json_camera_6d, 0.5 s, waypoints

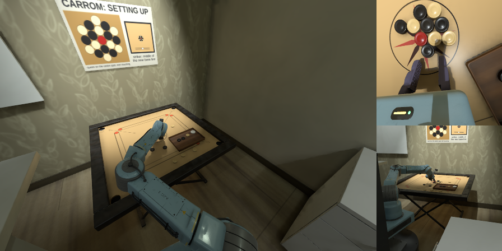R -204 76 935, -16 31 94, 97 -14 21, 37. Base. Camera 1128, 0 -83 -56
{"arm": {"position": [-0.204, 0.076, 0.935], "rotation": [-0.201, -0.941, 0.272, 0.966, -0.144, 0.213], "gripper": 0.037}, "base": [0.000, 0.000, 0.000]}

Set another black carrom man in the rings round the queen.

{"arm": {"position": [-0.149, 0.121, 0.874], "rotation": [-0.319, -0.935, 0.155, 0.899, -0.246, 0.364], "gripper": 0.037}, "base": [0.000, 0.000, 0.000]}
